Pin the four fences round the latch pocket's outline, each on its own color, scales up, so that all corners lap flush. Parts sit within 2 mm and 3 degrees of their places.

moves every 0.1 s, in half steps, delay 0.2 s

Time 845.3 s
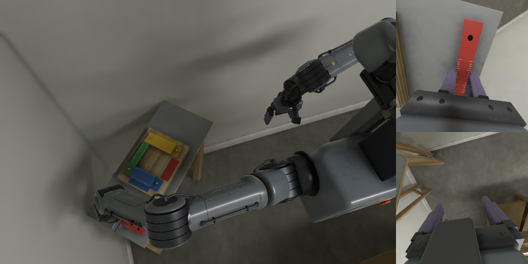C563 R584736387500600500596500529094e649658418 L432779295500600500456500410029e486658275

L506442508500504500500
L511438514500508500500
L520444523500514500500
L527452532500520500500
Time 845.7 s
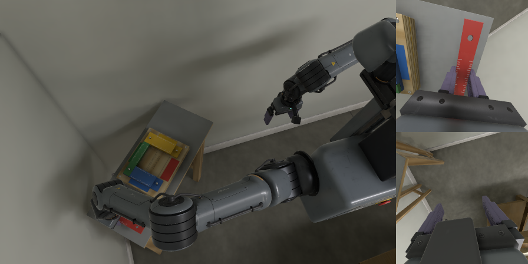C563 R584736387500600500596500529094e649658418 L433769296500600500454500411029e489653274

L533466540500526500500e514464509
L536482543502532499500
L536494543502534499500
L533498540500534500500
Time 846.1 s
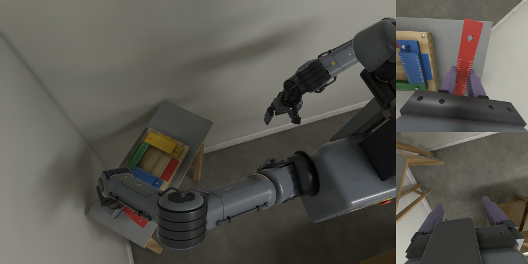C563 R584736387500600500596500529094e649658418 L439759304499600500440500420029e494644275

L531500537500536500500
L528500537500536500500
L528502537500536500500
L527502535499534498500
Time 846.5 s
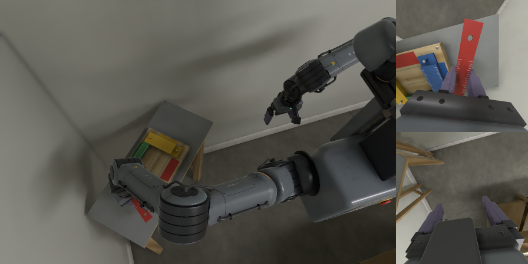C563 R584736387500600500596500529094e649658418 L447759312500600500421500439029e495641277

L527500535500534500500
L528498534500536500500
L529498531500536500500
L526500531502536499500e501492517
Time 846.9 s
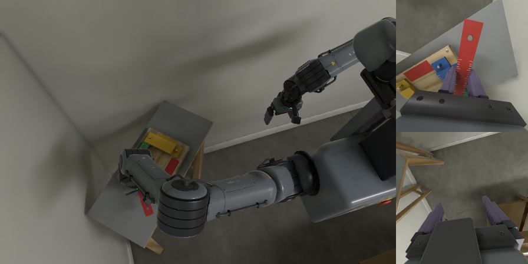C563 R584736387500600500596500529094e649658418 L453759321500600500406500466029e494640280

L525500533502536499500
L528502534500536500500
L528502534500534500500
L528502534500534500500
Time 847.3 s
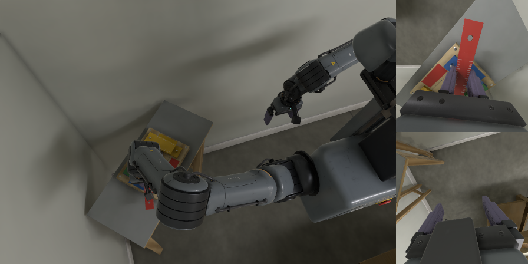C563 R584736387500600500596500529094e649658418 L459759327500600500401500489029e494639283

L527500535500536500500
L529500535500536500500
L533500537500534500500
L535504539500534500500
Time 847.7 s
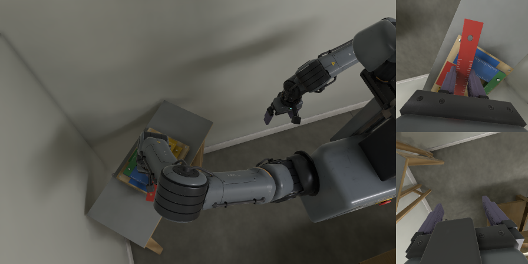C563 R584736387500600500596500529094e649658418 L465760335500600500401500517029e493638286

L529518535500530500500
L523532530502522499500e481520527
L516532521502514499500
L510522513500510500500
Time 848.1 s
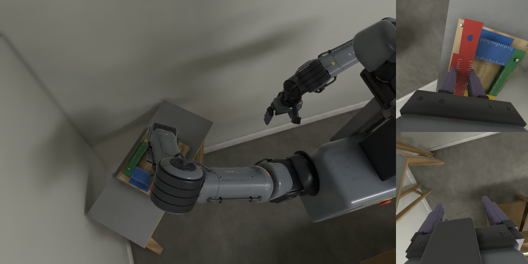C563 R584736387500600500596500529094e649658418 L472763343500600500408500539029e491640291

L503510508
L501504502
hold
hold
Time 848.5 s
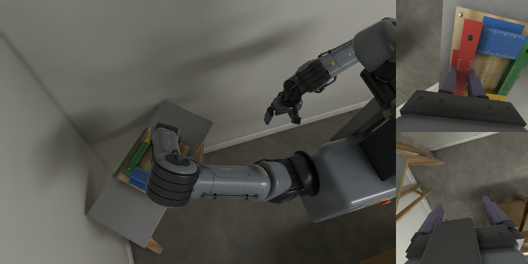C563 R584736387500600500596500529094e649658418 L473767345500600500411500545029e488643294

hold
L498500501
hold
L498502501
L501504502500502500500
L501504502
